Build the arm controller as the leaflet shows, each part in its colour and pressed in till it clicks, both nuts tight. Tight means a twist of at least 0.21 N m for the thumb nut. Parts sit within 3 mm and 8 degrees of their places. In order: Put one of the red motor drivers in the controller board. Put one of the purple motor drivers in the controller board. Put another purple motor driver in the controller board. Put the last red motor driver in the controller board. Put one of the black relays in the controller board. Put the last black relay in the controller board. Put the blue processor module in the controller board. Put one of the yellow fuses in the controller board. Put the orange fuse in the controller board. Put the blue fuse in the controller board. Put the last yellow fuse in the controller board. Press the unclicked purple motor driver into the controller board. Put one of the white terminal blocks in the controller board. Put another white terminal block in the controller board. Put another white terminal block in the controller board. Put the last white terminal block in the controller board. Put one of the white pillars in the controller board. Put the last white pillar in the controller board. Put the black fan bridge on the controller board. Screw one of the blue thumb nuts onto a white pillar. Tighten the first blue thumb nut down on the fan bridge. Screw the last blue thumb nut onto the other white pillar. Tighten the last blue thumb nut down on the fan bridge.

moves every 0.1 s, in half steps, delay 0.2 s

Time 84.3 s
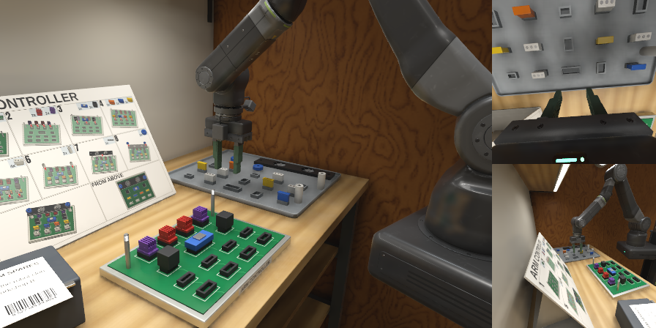C518 R491578469500600499585499447047e534452423

R456502596
R456500596
R455500595
R457504589
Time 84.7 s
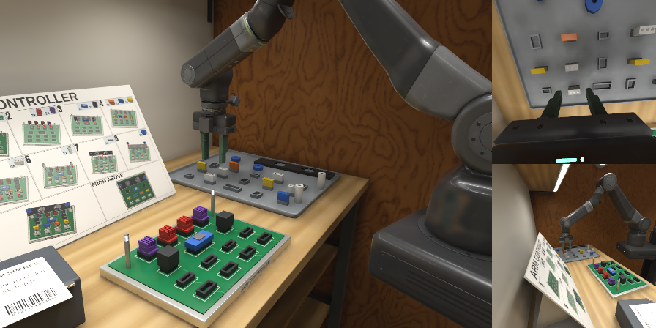C518 R480579490500600499585499447047e529464434

R471518563
R485530533
R495522511
hold
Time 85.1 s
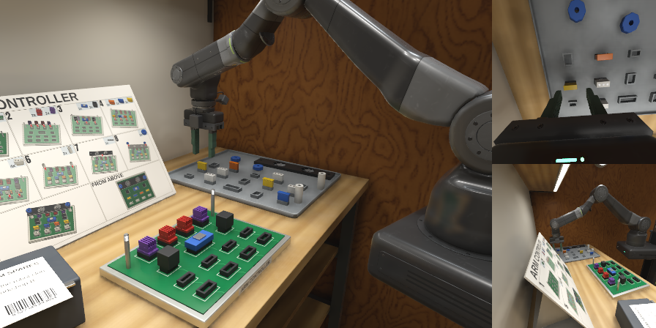C518 R474583504500600499585499447047e525477442

hold
hold
R501516499
R500530497
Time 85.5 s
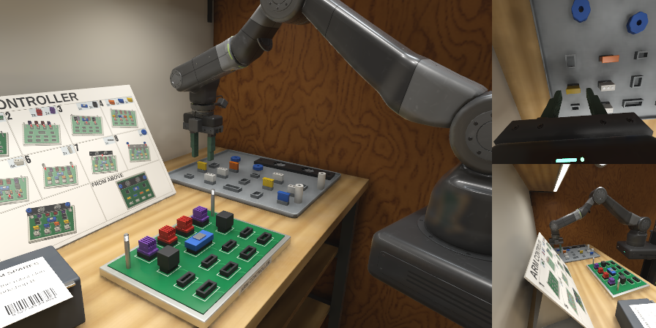C518 R473584505500600500585500447047e524478443

R500538497
R499530499
R501518499
R501506499
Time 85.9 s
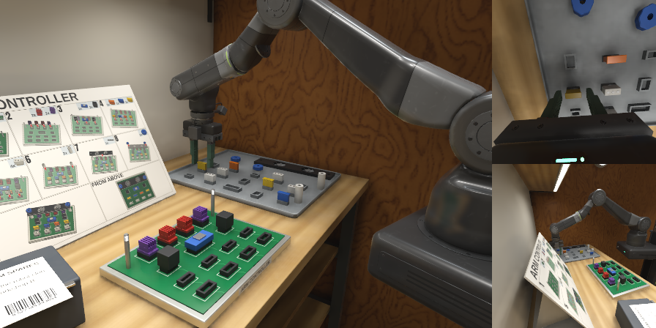C518 R473591504500600500585500447047e523482444

hold
R501498499500500500460
R501498499500500500460
R501498499500500500460
hold
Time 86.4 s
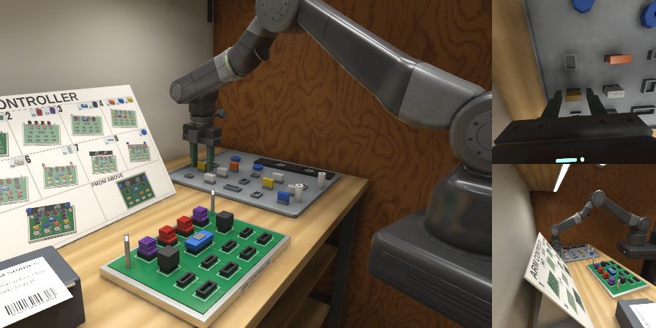C518 R473592504500600500585500447047e522483444

R503498500500500500470
hold
hold
R501498499
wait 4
R501484499
R501468499
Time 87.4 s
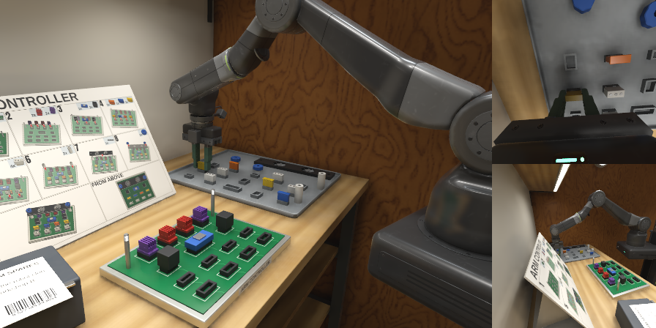C518 R473592504500600500585500447030e522483444

R503450494
R504438487500498500500
R503432465500490500500
R505438439500480500500
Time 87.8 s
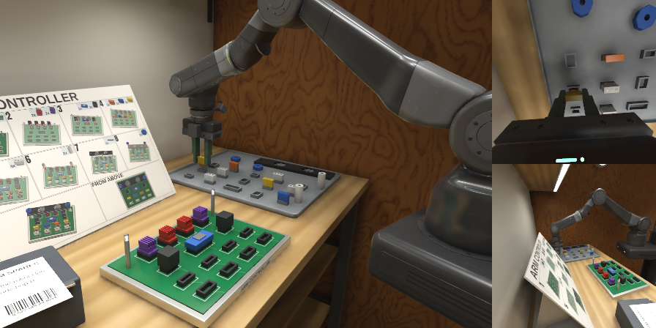C518 R473582503500600500585500447030e525477441

R507460413500472500500
R508480398500466500500
R507492391500462500500
R508492389500462500500
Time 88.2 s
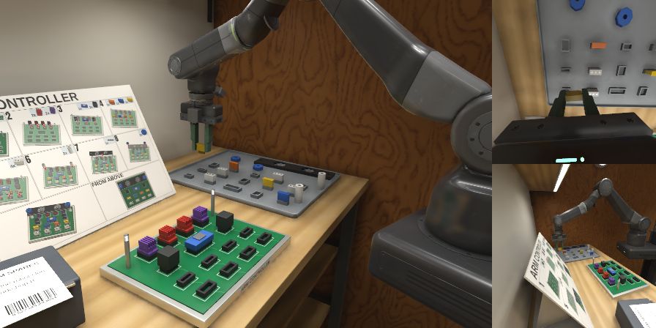C518 R474574489500600500592500462030e528463430

R510494388499464499500
R511494387499464499500
R510496388500462500500
R510494388500462500500
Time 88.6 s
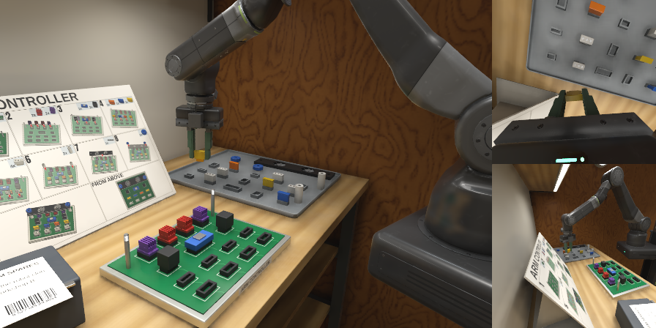C518 R475573466500600500599500488030e529453417

R510494388499464499500
R508494387497464500500
R510496388499462501500
R510494388500462500500
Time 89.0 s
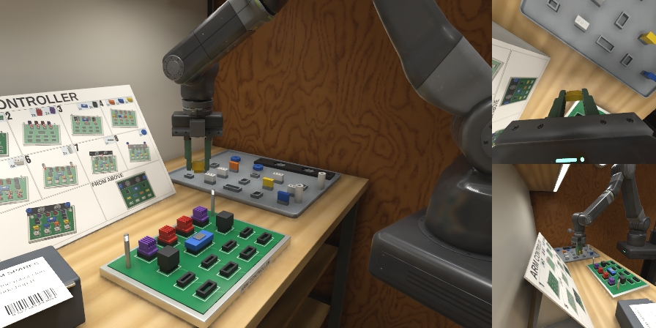C518 R477572442500600501599499516030e532447404

R510494388500464500500
R510494388497464500500
R510494388497462500500
R510494388500462500500
